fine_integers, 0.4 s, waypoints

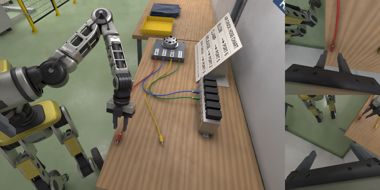R 335 65 391, 0 0 -100, 0 100 0, 110. L 256 366 64, 29 -31 -91, 75 66 1, 33. Base. Camera 605 272 665, -57 34 -75, 53 85 -1
33530,6482,39138,-2,31416,-4,11000,25554,36583,6366,11240,24867,-2414,3347,0,0,0

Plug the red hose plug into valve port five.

33524,6475,39143,0,31417,-1,11000,26954,34745,1574,10834,25069,-2429,3047,1,0,-1
